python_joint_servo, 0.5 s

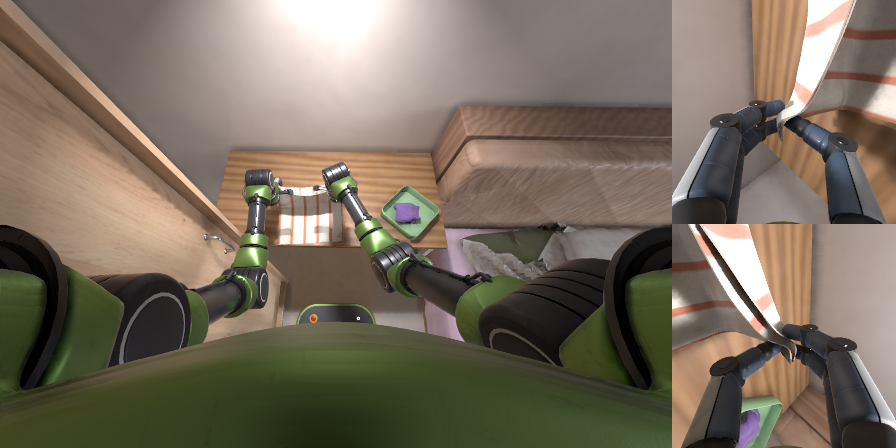R joints -26 21 67 -2 -82 26, 650 -1 949, 71 0 -70, 70 0 71, 0, tips 0 -6 141, 12 7 144, -12 6 144. L joints 3 10 80 0 -85 -3, 638 242 943, 71 -1 -70, -70 0 -71, 0, tips 0 5 141, 12 -8 144, -12 -7 144. Torso joints 806. Base. Head 0 66. Camera 94 1 1788, 40 0 -91, 0 -100 0
right.servo_j([-0.448, 0.360, 1.166, -0.042, -1.439, 0.455])
right.gripper.move(0.000)
right.move_thumb(0.000, -0.006, 0.141)
right.move_index(0.012, 0.007, 0.144)
right.move_middle(-0.012, 0.006, 0.144)
left.servo_j([0.049, 0.177, 1.403, 0.005, -1.483, -0.056])
left.gripper.move(0.000)
left.move_thumb(0.000, 0.005, 0.141)
left.move_index(0.012, -0.008, 0.144)
left.move_middle(-0.012, -0.007, 0.144)
torso.move(0.806)
base.move(0.000, 0.000, 0.000)
head.move(0.000, 1.152)

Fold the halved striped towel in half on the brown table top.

right.servo_j([-0.469, 0.293, 1.239, -0.040, -1.452, 0.477])
right.move_thumb(0.000, 0.009, 0.133)
right.move_index(0.012, -0.005, 0.139)
right.move_middle(-0.012, -0.006, 0.138)
left.servo_j([0.050, 0.115, 1.457, 0.006, -1.481, -0.057])
left.move_thumb(0.000, -0.010, 0.133)
left.move_index(0.012, 0.005, 0.138)
left.move_middle(-0.012, 0.006, 0.138)
head.move(0.001, 1.151)
